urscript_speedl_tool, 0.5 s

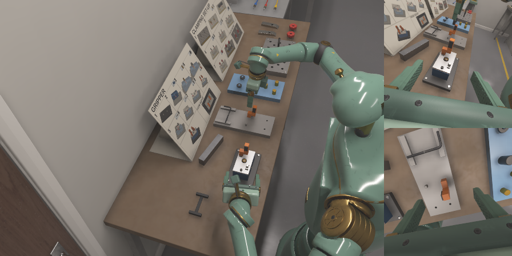R 178 1080 1080, -5 100 4, 37 -2 93, 90. L 95 1055 672, 14 38 91, 99 0 -16, 90. Base. Camera 1219, -5 76 65, 100 7 0

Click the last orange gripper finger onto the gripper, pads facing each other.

speedl(in_tool([-0.019, -0.012, 0.004, 0.03, -0.05, -0.04]), a=5) # right
rq_move(46) # right
speedl(in_tool([0.000, 0.000, 0.000, 0.00, 0.00, 0.00]), a=5) # left
rq_move(47) # left
set_base([0.000, 0.000, 0.000])
